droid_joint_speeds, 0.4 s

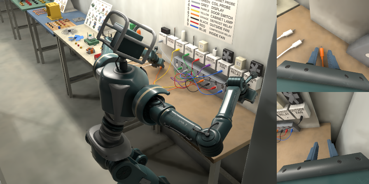R joints 96 88 -75 117 -94 66 19, 476 -381 245, 69 14 -71, 21 -98 0, 30. L joints 99 64 -122 85 -132 40 73, 600 497 27, 64 30 -71, 42 -91 0, 30. Torso joints 329. Base. Camera -545 -1106 1021, 43 73 -53, 85 -53 -4

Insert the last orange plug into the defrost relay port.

[0.00, -0.01, 0.00, 0.00, 0.00, 0.00, 0.00, 0.73, -0.10, -0.06, 0.01, -0.10, -0.03, -0.08, 0.04, 0.72, 0.000, 0.000, 0.000, 0.000]
